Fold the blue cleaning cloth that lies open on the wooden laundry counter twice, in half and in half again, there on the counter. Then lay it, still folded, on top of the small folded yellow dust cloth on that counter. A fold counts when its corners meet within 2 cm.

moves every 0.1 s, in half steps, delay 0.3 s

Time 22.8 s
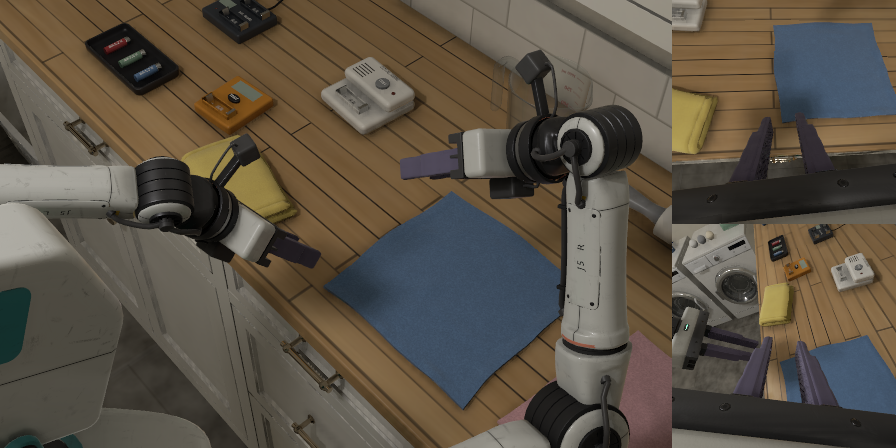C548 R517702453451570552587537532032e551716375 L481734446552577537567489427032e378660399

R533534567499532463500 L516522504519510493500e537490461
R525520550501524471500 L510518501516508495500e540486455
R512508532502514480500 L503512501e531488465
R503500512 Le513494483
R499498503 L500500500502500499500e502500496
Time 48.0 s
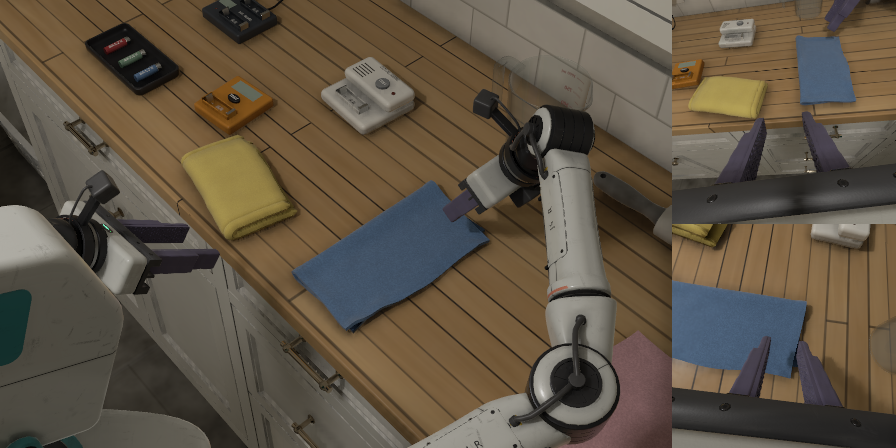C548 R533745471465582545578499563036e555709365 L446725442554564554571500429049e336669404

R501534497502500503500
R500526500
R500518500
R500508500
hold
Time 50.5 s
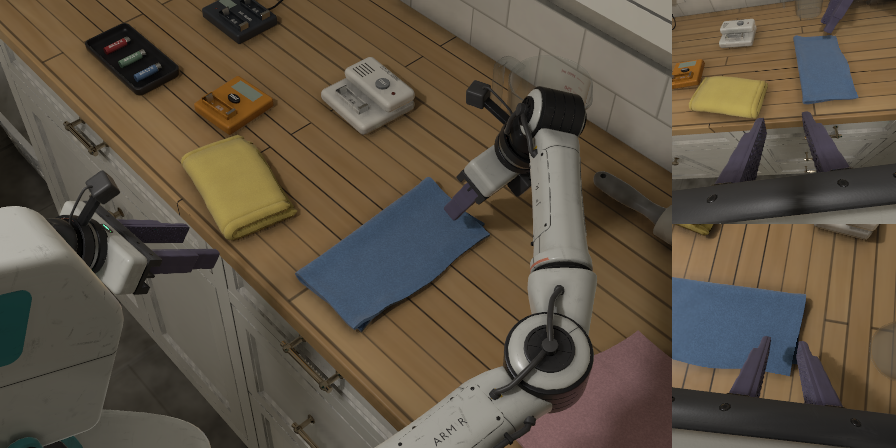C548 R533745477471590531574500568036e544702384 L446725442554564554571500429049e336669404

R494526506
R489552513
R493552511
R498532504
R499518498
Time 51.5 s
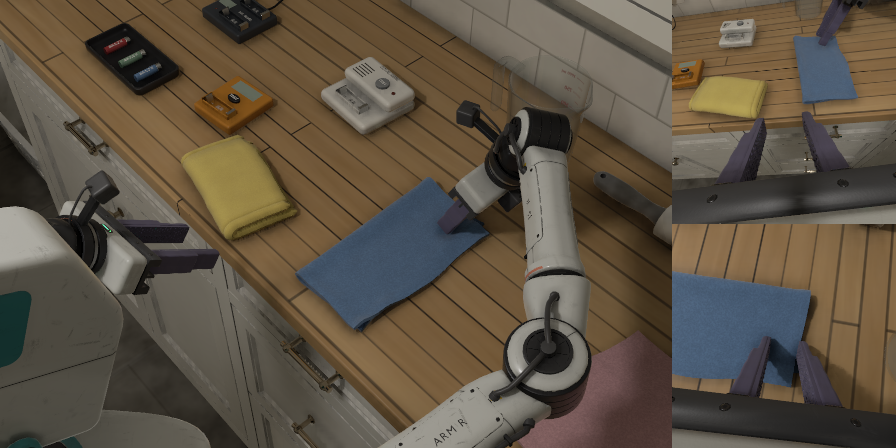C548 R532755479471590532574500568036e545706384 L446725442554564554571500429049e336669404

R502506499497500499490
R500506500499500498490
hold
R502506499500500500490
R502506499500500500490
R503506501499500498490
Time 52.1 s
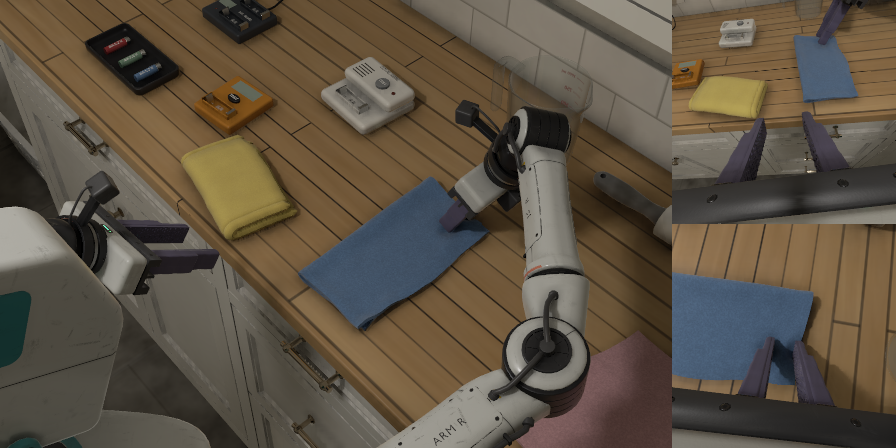C548 R532755479471590531573500568026e545706384 L446725442554564554571500429049e336669404

R503506501499500498491
R503506501500500500492
R503506501500500500492
R503506501499500498492
R502506499499500498494
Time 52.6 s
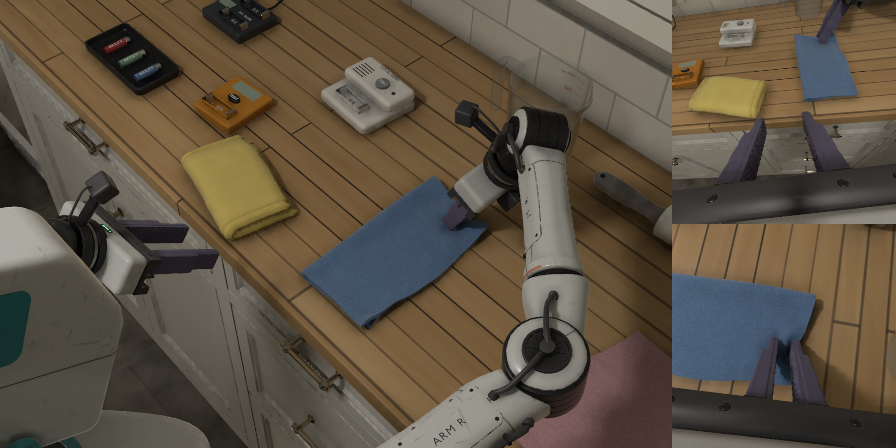C548 R532755479471590532573500568017e545706384 L446725442554564554571500429049e336669404

R502506499500500500495
R503506501498500501495
R503506501497500499495
R502506499499500498500
R502506499
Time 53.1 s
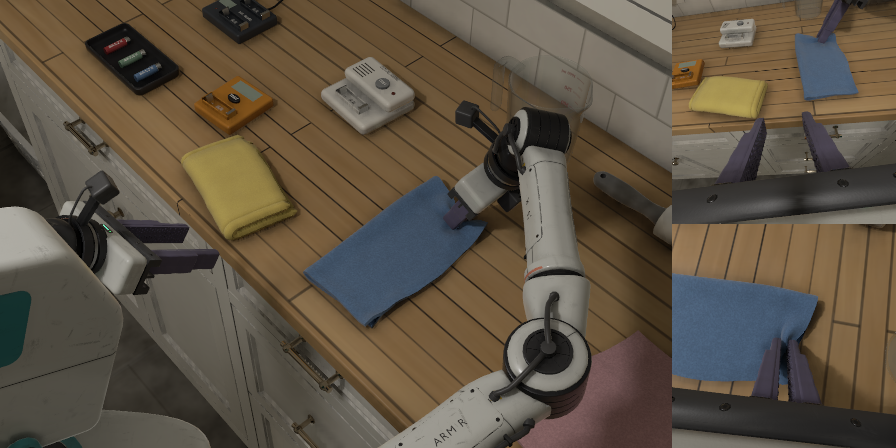C548 R532755479471590531573500568007e545706384 L446725442554564554571500429049e336669404

hold
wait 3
R497492495
R490476487
R483462482
R477452477502500499500
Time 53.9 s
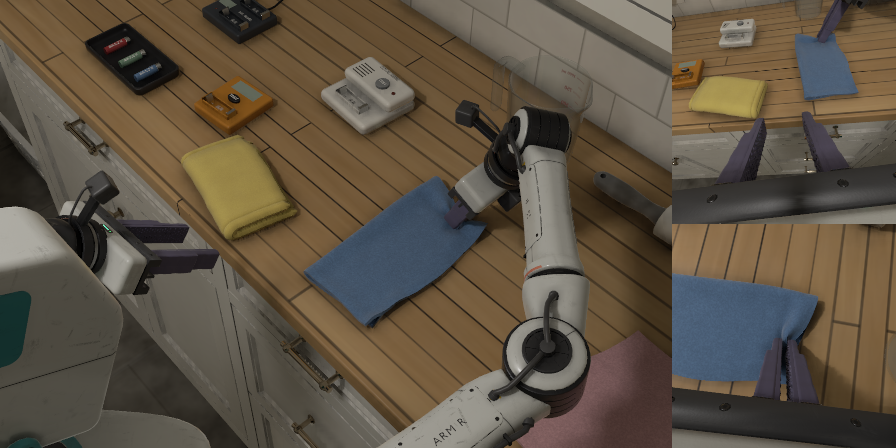C548 R532755479471590531573500568007e545706384 L446725442554564554571500429049e336669404

R471448471506500494500
R467450464510500489500
R459456459516500484500
R454464455520500479500e524492443
R451474453522500475500e521496445
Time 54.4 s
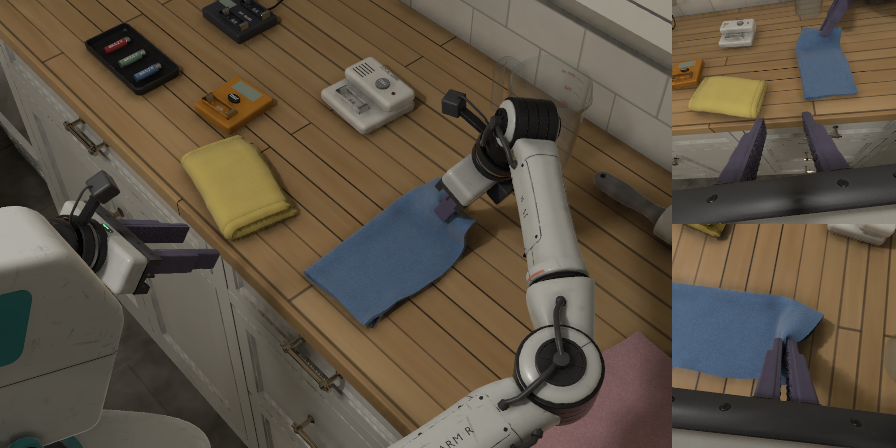C548 R526743473475590534573495568007e549702376 L446725442554564554571500429049e336669404

R449486449524498474500e516500453
R448498447522498475500e514508461
R448506447520500479500
R450518451516500484500
R454530455509498488500
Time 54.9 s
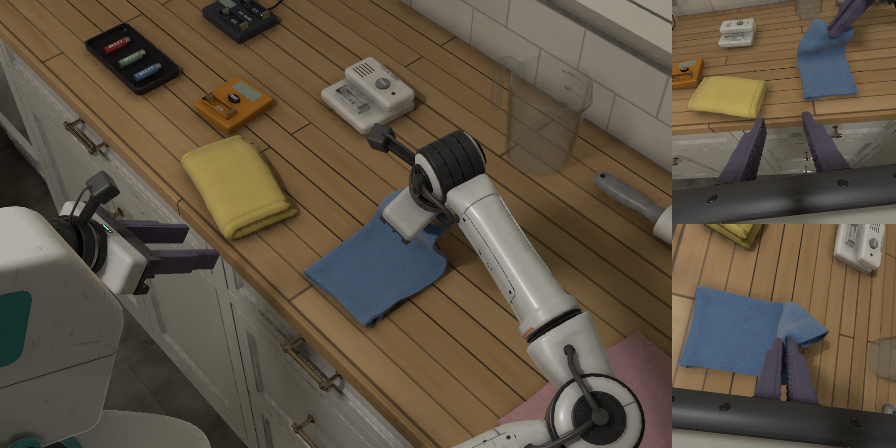C548 R513736460495585553569465563006e554702362 L446725442554564554571500429049e336669404

R464542463503498493500
R472546473
R481540481
R489532490
R495518496
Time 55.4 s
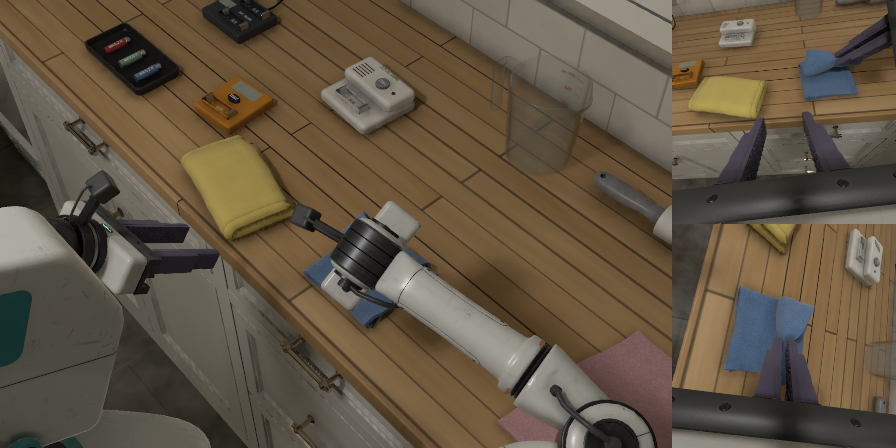C548 R501743448505578562564450559006e555705360 L446725442554564554571500429049e336669404

hold
hold
hold
hold
hold
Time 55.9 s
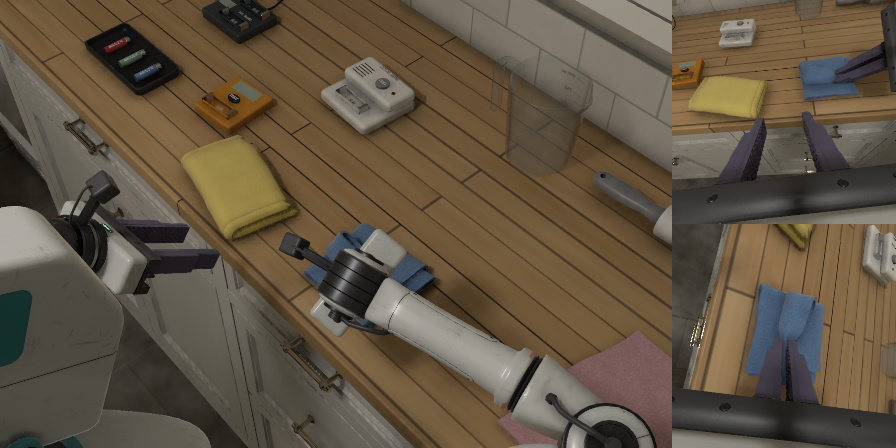C548 R499749446504579562564450559006e556706360 L446725442554564554571500429049e336669404

hold
R500500500500500500536
hold
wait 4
R500496500
R501476502
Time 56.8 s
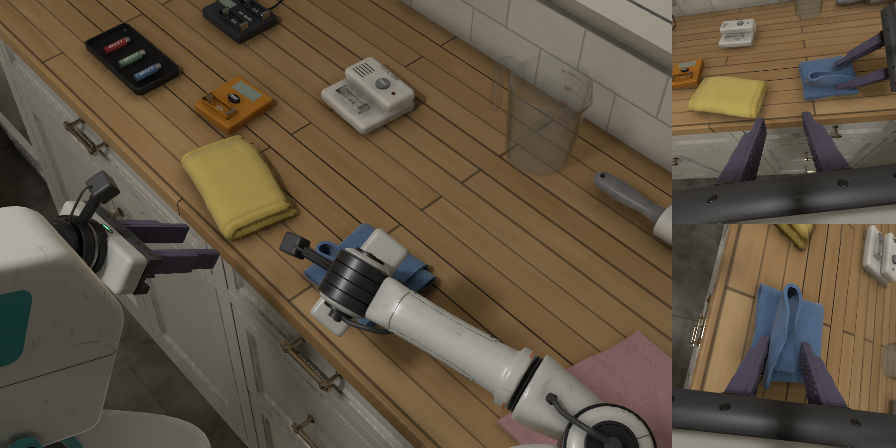C548 R499749446504579562564450559042e556706360 L446725442554564554571500429049e336669404

R503454505499500503500
R507436512489502516500
R512428523476502531503
R516436539468502540500e486470527
R525454553464502545500
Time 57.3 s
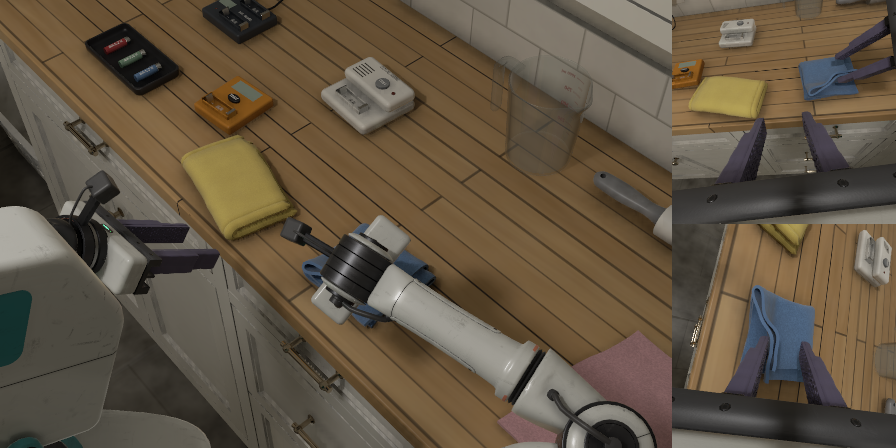C548 R500740447500581559566456560042e555704360 L446725442554564554571500429049e336669404

R530484559463504543500
R533510559465504539500
R524524544471504529500
R514528524477504521500
R506520510487504510500
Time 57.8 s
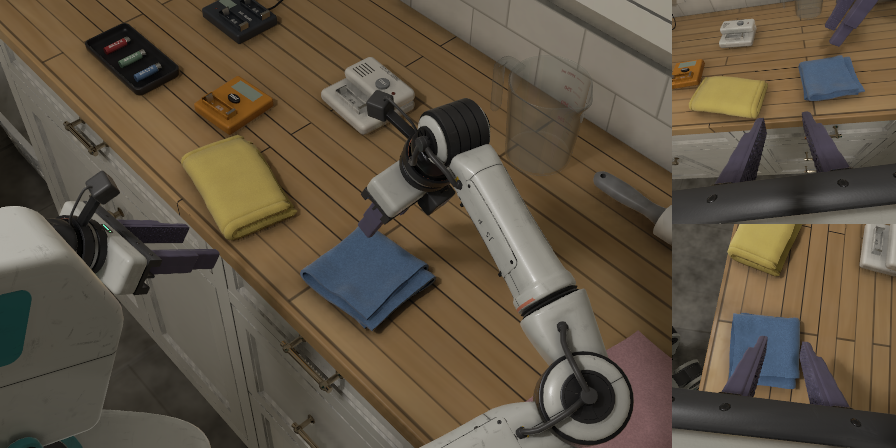C548 R506731461467590529575507565045e549698374 L446725442554564554571500429049e336669404

hold
R503500501502502499500
hold
R501502502
R502520499500496500500
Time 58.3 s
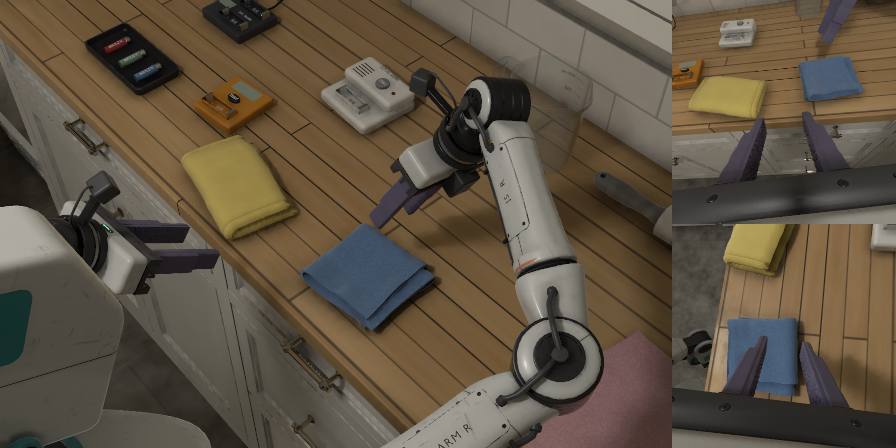C548 R508735464458589520575521562045e546699380 L446725442554564554571500429049e336669404

R503540498500492500500
R504550500500492500500
R503550501500492500500
R502548499500492500500
R504548500500492500500
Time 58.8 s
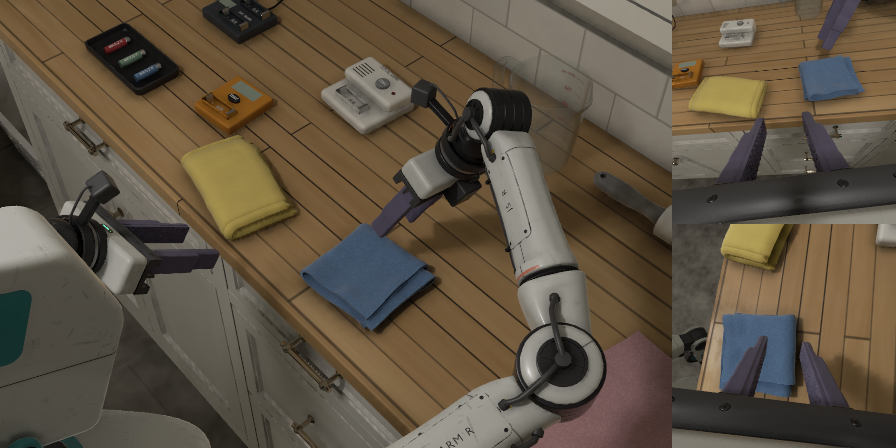C548 R509742464458589519573521566045e547702379 L446725442554564554571500429049e336669404

R504542500
R502532499e504506495
R500520500e502500496
R500512500
hold
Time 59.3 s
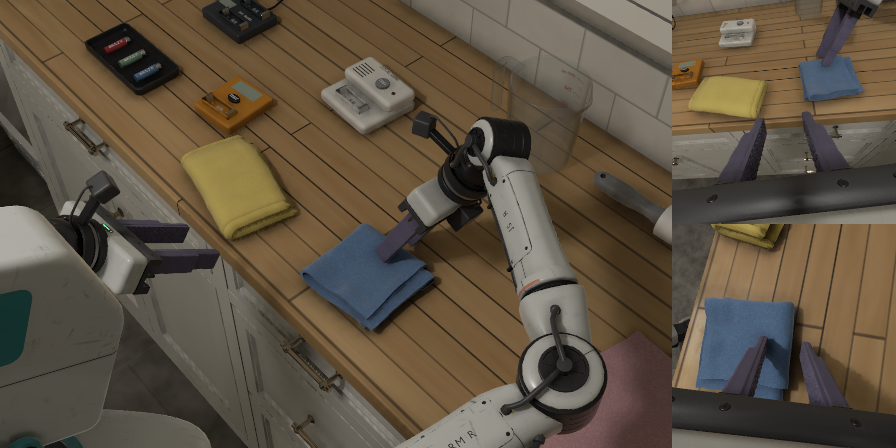C548 R509754464456589516569521569045e548706379 L446725443554564554571500429049e336669404

R499506498500500500460
R494504494500500500460
R488504488499500498460
R487502487
R488502488
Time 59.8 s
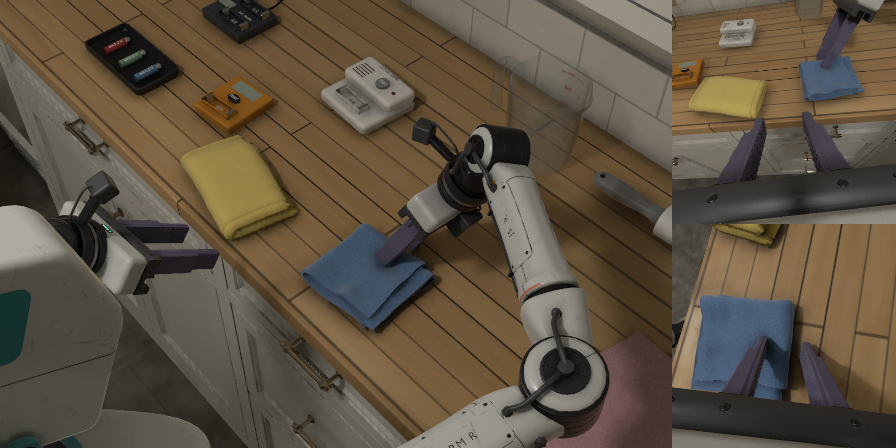C548 R509755464457588518569520569045e549706378 L446725442554564554571500429049e336669404

R494502494498500501490
R500506496498500501495
R499506498500500500492
R499504498499500498492
R502506499499500498495
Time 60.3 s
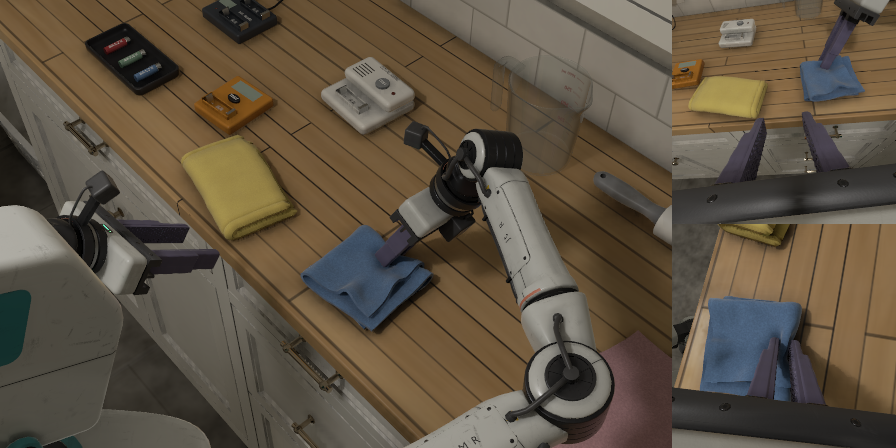C548 R507754461456588517569521569015e549706377 L446725442554564554571500429049e336669404

R503508501
R502506499497500499495
hold
R503508501499500498500
hold
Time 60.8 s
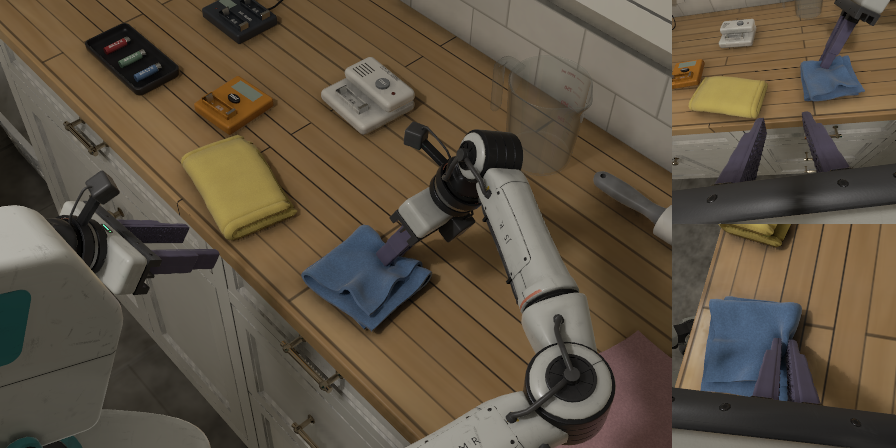C548 R507754461456588517569521569008e549706377 L446725442554564554571500429049e336669404

hold
R498484497
R492458495
R484436496500500500500
R475424497
R464418498
R454414502e474456523
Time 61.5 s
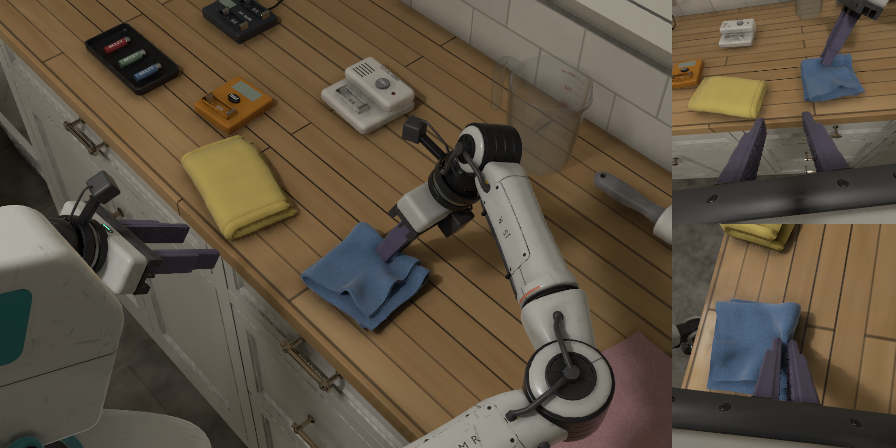C548 R505748461457589517569521569008e548704377 L447725442554564554571500429049e336669404

R444418508
R438424514500502500500
R431434518500506500500
R426440521500510500500
R419448525500510500500
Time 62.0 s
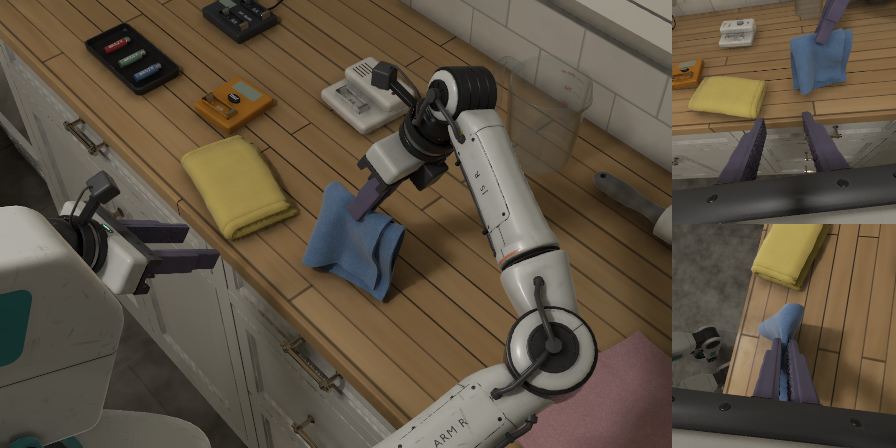C548 R493726461457589517569521569008e541693384 L446725442554564554571500429049e336669404

R416456527500510500500
R414464531501512502500
R412470532501512502500e440468529
R410480533501512502500
R409488536502512499500
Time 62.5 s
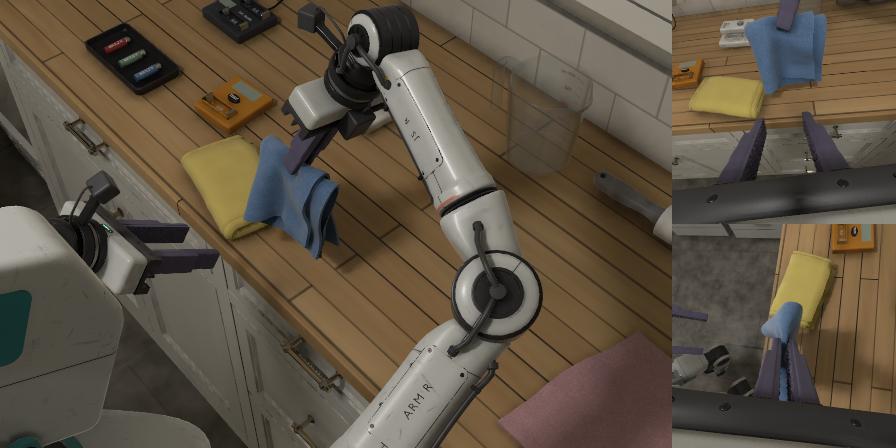C548 R472711468459589519575521563008e526683394 L446725442554564554571500429049e336669404

R409496536502512499500
R409504536501510502500
R412516536501510502500
R417528536501512502500
R428540532501512502500
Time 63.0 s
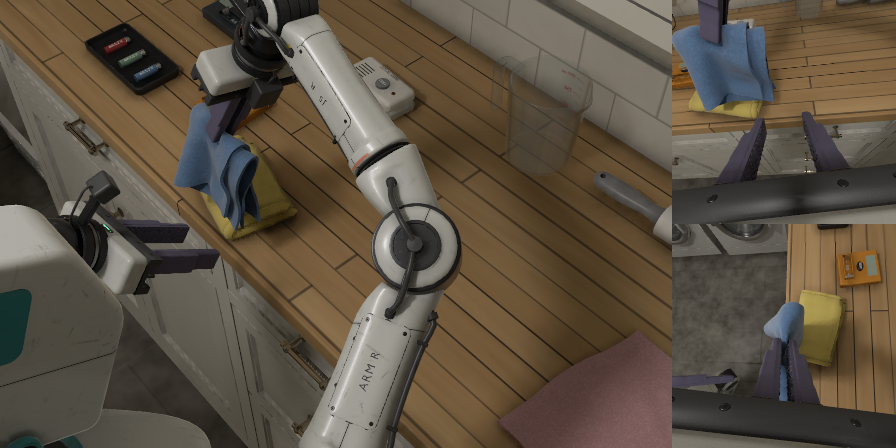C548 R447707477461589524581520555008e506678403 L446725442554564554571500429049e336669404

R444548524503510501500
R467550515503508501500
R485542507501506502500
R497524502
hold
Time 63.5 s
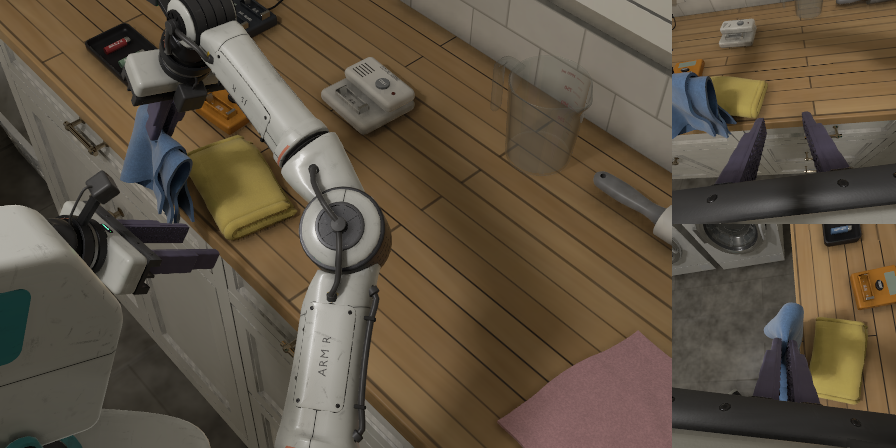C548 R427717485463589528586521547008e494681409 L446725442554564554571500429049e336669404

R500500500
hold
hold
hold
hold
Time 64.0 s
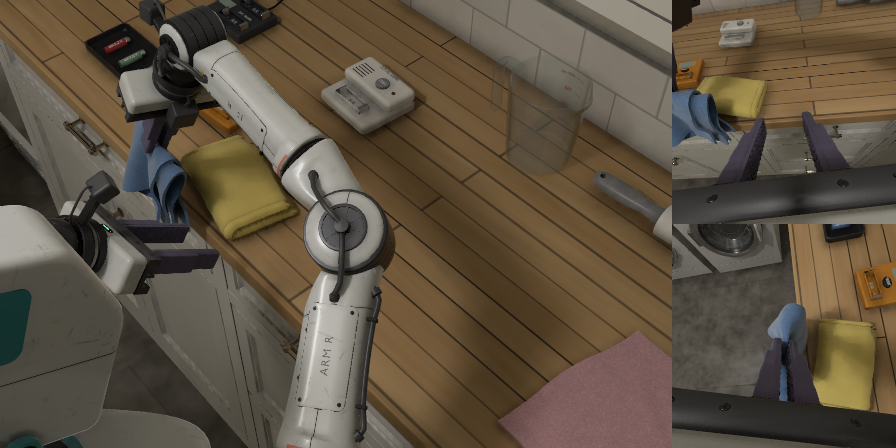C548 R426722486463588529586521546008e495683409 L446725442554564554571500429049e336669404

hold
hold
hold
hold
hold
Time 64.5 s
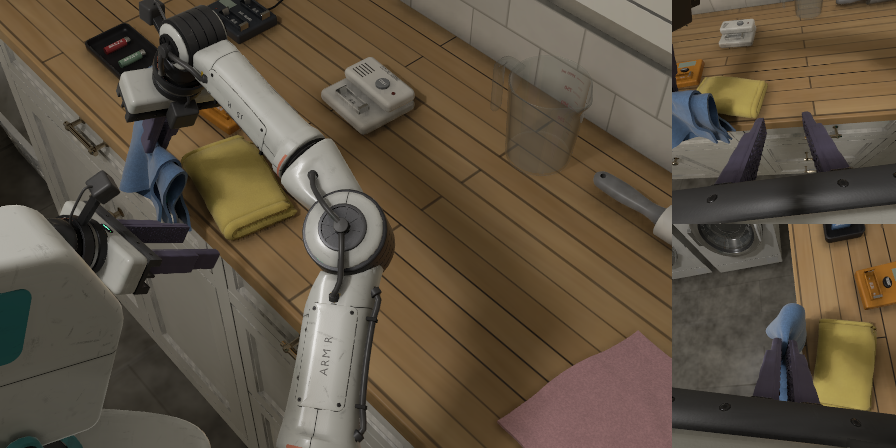C548 R426722486463588529586521546008e495683409 L446725442554564554571500429049e336669404

hold
R518504510
R537508520
R553516526
R558524531501502497500
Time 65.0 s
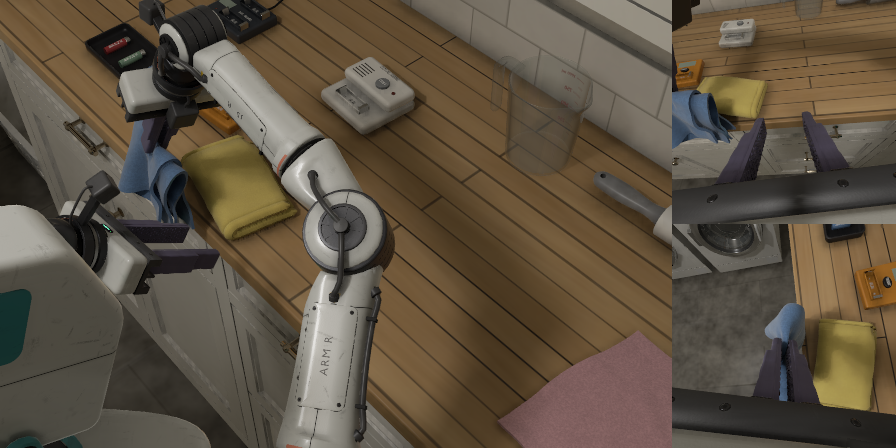C548 R426722486463588529586521546008e495683409 L446725442554564554571500429049e336669404

R563534535504502491500
R563542535509502483500
R564546534516502472500e512498497
R563546532518502464500e506492494
R558542531517500466500e506494494
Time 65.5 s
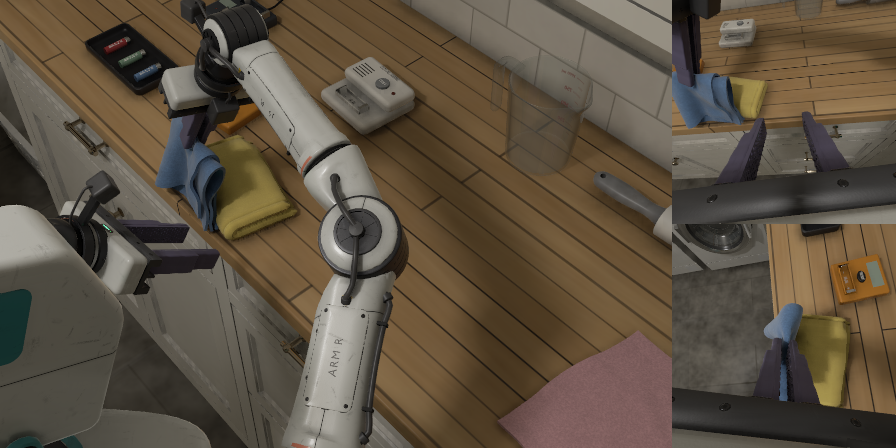C548 R442729494467589530587516546008e500687410 L446725442554564554571500429049e336669404

R552538529516500472500
R544528523510500482500
R533518515504500491500
R520510509502500496500
hold
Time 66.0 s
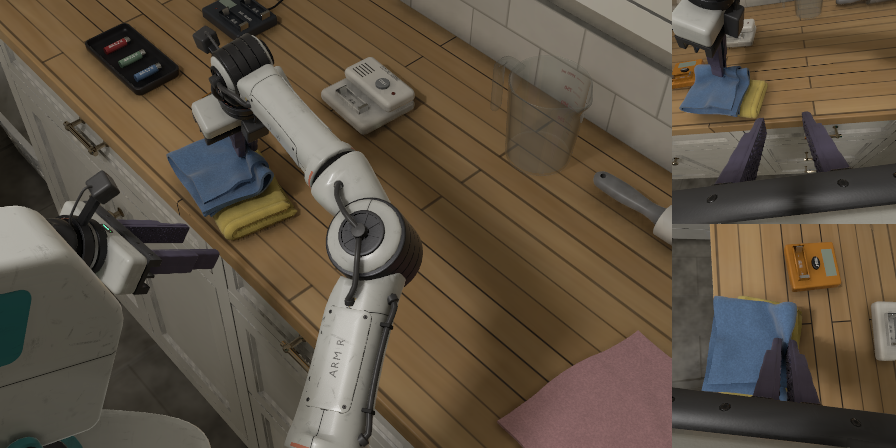C548 R457740503492590544588485546008e502687409 L447725442554564554571500429049e336669404

hold
hold
R498502501499500498538
hold
R500500500
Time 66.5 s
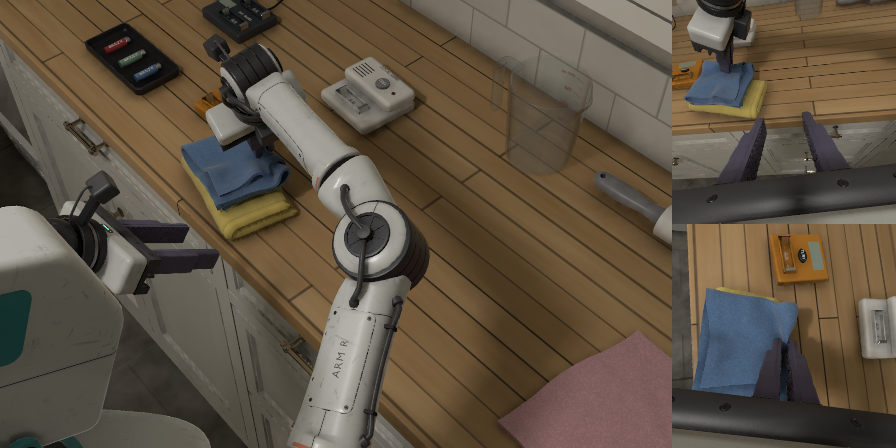C548 R461742504494589545587483546008e503688409 L446725442554564554571500429049e336669404

hold
hold
hold
hold
hold
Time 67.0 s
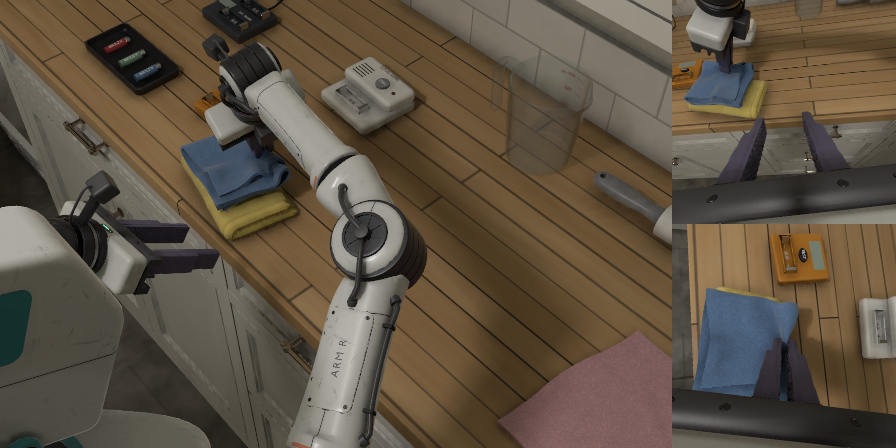C548 R461742504494589544587483546021e503688409 L446725442554564554571500429049e336669404

R501492497500500500507
R503474493
R508450490500500500512
R514428489
R515418491500500500505
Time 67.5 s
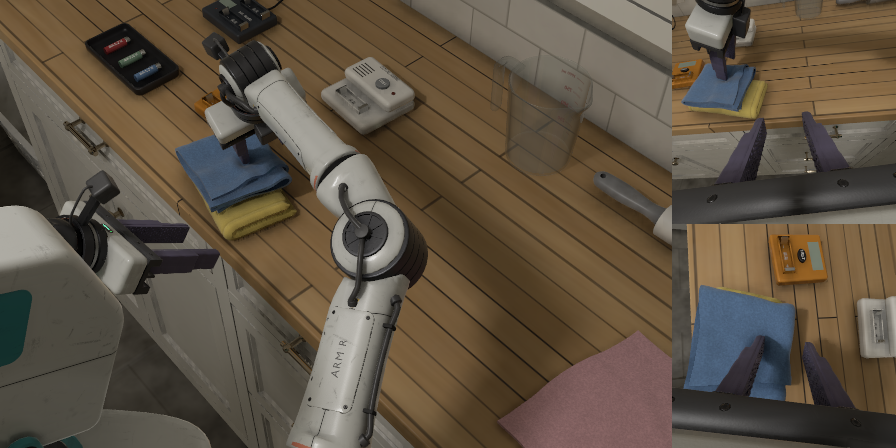C548 R461740503494589545587483546053e503687409 L446725442554564554571500429049e336669404

R515418493
R513428495
R511446496
R505470497
R502488499
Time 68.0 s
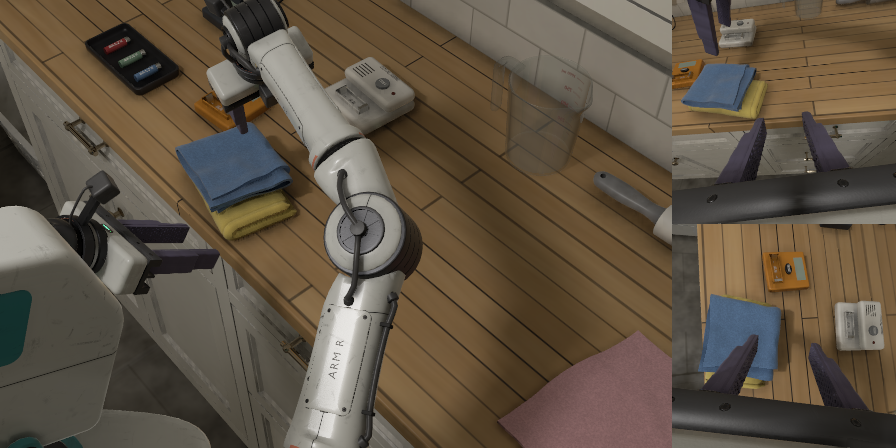C548 R465719501494589545587483546069e500680406 L446725442554564554571500429049e336669404

hold
hold
hold
hold
hold
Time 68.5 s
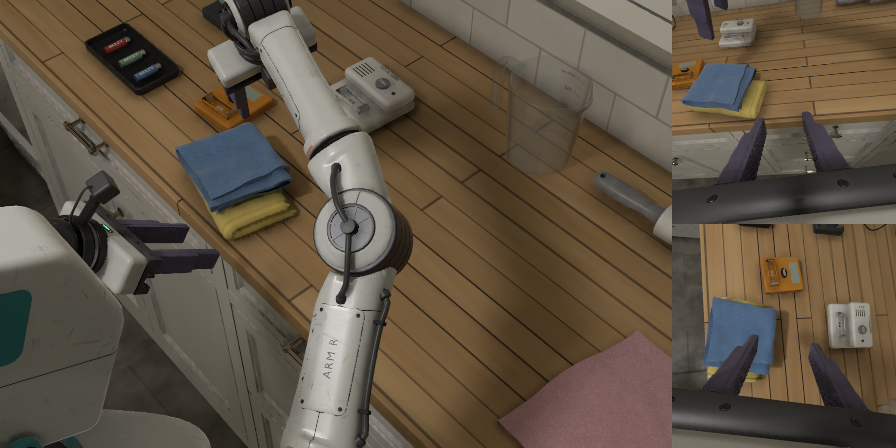C548 R466715501494589545587483546069e499678406 L446725442554564554571500429049e336669404

hold
hold
hold
hold
hold
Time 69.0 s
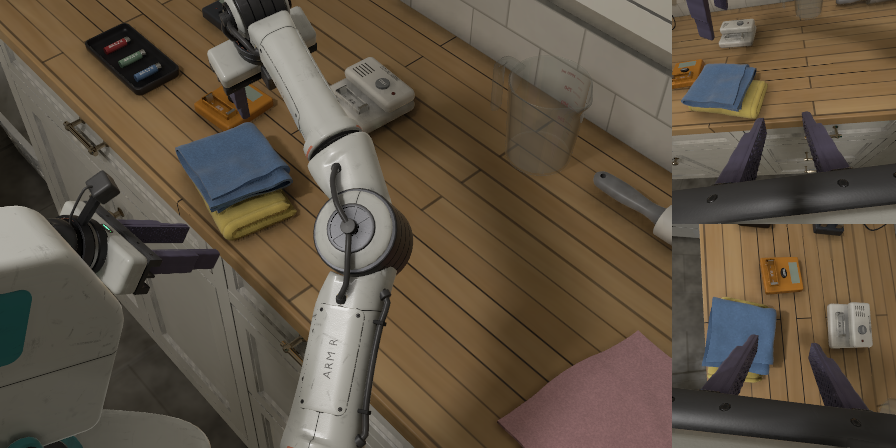C548 R466715501494589545587482546069e499678406 L446725442554564554571500429049e336669404

done
